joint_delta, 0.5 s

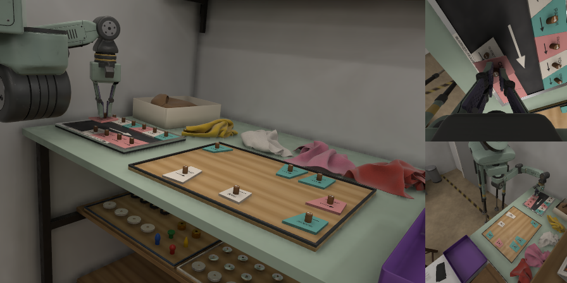R joints -119 93 74 109 81 104 98, 423 412 86, 0 -1 -100, 100 0 0, 11. Torso joints 542. Base. Camera 248 -711 319, 43 86 -26, 90 -42 9

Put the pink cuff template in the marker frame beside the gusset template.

R493378443423640591627497 T501 B500500500
